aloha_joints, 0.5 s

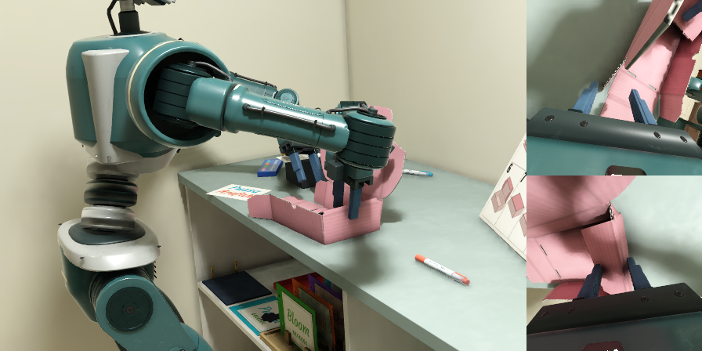R joints 69 38 -83 105 78 -78 61, 424 -94 863, -2 20 -98, 9 -98 -20, 45. L joints 81 51 -101 89 117 -55 -42, 483 179 864, -3 -55 -84, -91 -33 24, 56. Torso joints 394. Base. Camera -323 -1408 1338, 38 89 -25, 91 -41 -8
[1.415, 0.895, -1.764, 1.557, 2.041, -0.963, -0.733, 0.51, 1.213, 0.661, -1.455, 1.838, 1.367, -1.362, 1.065, 0.41, 0.394, 0.000, 0.000, 0.000]

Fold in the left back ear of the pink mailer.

[1.360, 0.841, -1.769, 1.526, 2.015, -0.910, -0.727, 0.51, 1.210, 0.660, -1.458, 1.835, 1.364, -1.359, 1.063, 0.38, 0.394, 0.000, 0.000, 0.000]
